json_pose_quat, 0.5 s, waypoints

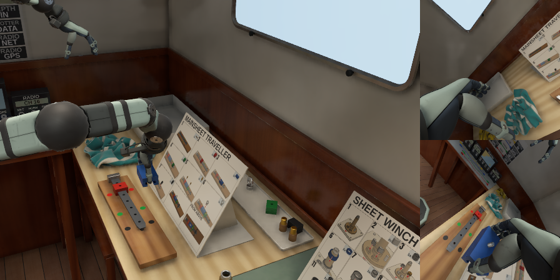R 494 -260 1055, 0 0 -100, 28 96 0, 71, tips 13 -1 105, 17 83 106, 3 82 106, -11 82 102. L 520 191 1280, 0 0 -100, -100 0 0, 81, tips 13 10 103, 18 -89 104, 3 -89 105, -11 -90 102. Base. Camera 11 -1145 1660, 56 70 -45, 79 -61 3
{"right": {"position": [0.494, -0.260, 1.055], "rotation": [0.001, -0.142, -0.990, 0.001], "gripper": 0.071, "thumb": [0.013, -0.001, 0.105], "index": [0.017, 0.083, 0.106], "middle": [0.003, 0.082, 0.106], "ring": [-0.011, 0.082, 0.102]}, "left": {"position": [0.520, 0.191, 1.280], "rotation": [0.000, 0.707, -0.707, -0.001], "gripper": 0.081, "thumb": [0.013, 0.010, 0.103], "index": [0.018, -0.089, 0.104], "middle": [0.003, -0.089, 0.105], "ring": [-0.011, -0.090, 0.102]}, "base": [0.000, 0.000, 0.000]}

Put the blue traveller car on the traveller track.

{"right": {"position": [0.467, -0.300, 0.939], "rotation": [-0.001, -0.098, -0.995, 0.001], "gripper": 0.056, "thumb": [0.013, 0.041, 0.099], "index": [0.017, 0.059, 0.108], "middle": [0.004, 0.071, 0.106], "ring": [-0.011, 0.075, 0.103]}, "left": {"position": [0.521, 0.191, 1.280], "rotation": [0.001, 0.707, -0.707, -0.001]}}
